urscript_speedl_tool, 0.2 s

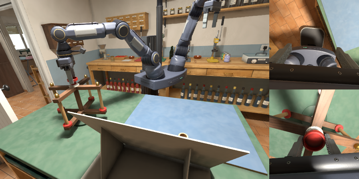R -348 203 622, 0 100 0, 24 0 -97, 51. L 455 -10 839, 0 100 0, -79 0 -61, 110. Base. Camera 459, -3 42 91, 100 7 0

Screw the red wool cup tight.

speedl(in_tool([0.000, 0.000, 0.000, 0.01, 0.00, 1.99]), a=5) # right
rq_move(159) # right
speedl(in_tool([0.000, 0.000, 0.000, 0.00, 0.00, 0.00]), a=5) # left
rq_move(0) # left
set_base([0.000, 0.000, 0.00])
